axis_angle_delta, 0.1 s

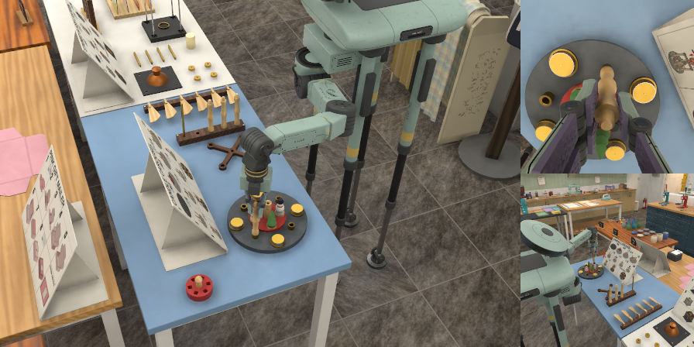R 628 462 143, -1 1 -100, 87 -50 -1, 18. Base. Camera 1093 1553 1430, -29 -66 -70, -92 38 2

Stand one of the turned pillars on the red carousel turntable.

position: 0.0 0.0 0.0; rotation: -0.81 0.59 0.04 0.3; gripper: 0.0
base: 0.0 0.0 0.0
